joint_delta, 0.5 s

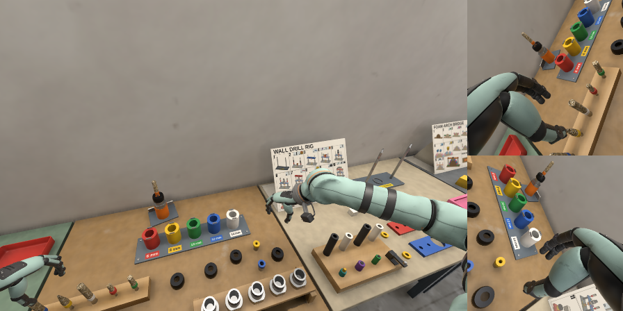R joints 22 78 -30 116 85 -58 26, 434 -315 1010, -1 0 -100, 87 49 -1, 48, tips 13 9 105, 20 69 105, 5 70 105. L joints 23 77 -30 116 85 -58 27, 435 305 1012, -1 0 -100, -86 50 0, 48, tips 13 -9 104, 20 -69 105, 5 -70 105. Torso joints 356. Base. Head -20 31. Camera 100 -32 1508, 79 -29 -54, -34 -94 1

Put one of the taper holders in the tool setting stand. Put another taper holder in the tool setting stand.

R494503503504496505500501t500500500i500500500m500501500 L496503502503499503500501t500500500m500500500 B531490465
